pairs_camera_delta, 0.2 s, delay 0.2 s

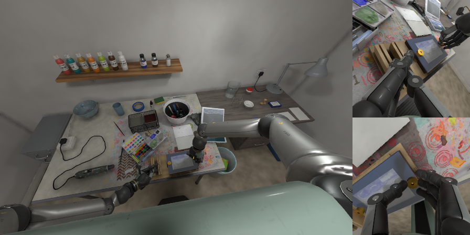R 127 278 853, 0 62 78, 95 24 -18, 19, tips 0 -16 142, 23 18 145, 0 20 146, -23 17 145. L -128 328 783, 59 -22 77, 80 7 -59, 0, tips 0 -23 142, 23 -3 154, 0 -34 158, -23 -9 155. Base. Head -9 52. Camera 887, 0 -62 -78

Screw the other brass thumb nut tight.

R: position x=+1 y=+1 z=+0 grip=+9 thumb thumb_x=+0 thumb_y=-7 thumb_z=+3 index index_x=+0 index_y=-1 index_z=+2 middle middle_x=+0 middle_y=+3 middle_z=+1 ring ring_x=+0 ring_y=+0 ring_z=+2 | L: position x=+3 y=+2 z=+2 rotation rx=-0.2 ry=+0.4 rz=-0.2 thumb thumb_x=+0 thumb_y=-14 thumb_z=-10 index index_x=+0 index_y=-6 index_z=+1 middle middle_x=+0 middle_y=+18 middle_z=-1 ring ring_x=+3 ring_y=+4 ring_z=-1 | base forward=+0 left=+0 turn_left=+0.0 | head pan=-0.1 tilt=+0.0
